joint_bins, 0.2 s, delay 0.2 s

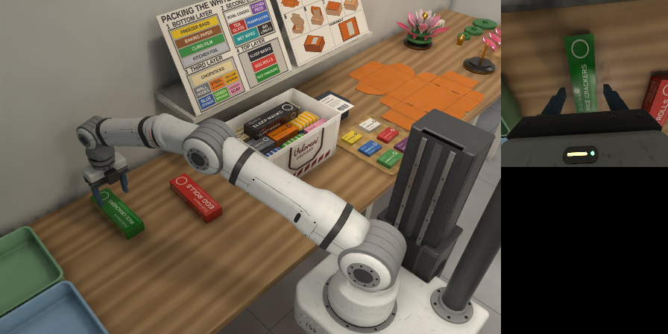R joints 72 65 45 0 70 17, 292 -702 91, 0 0 -100, -100 -2 0, 72. Torso joints 481. Base. Camera 620 241 986, -52 -55 -65, -73 68 0

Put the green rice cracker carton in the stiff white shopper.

128 135 127 128 122 128 166 128 128 128 128
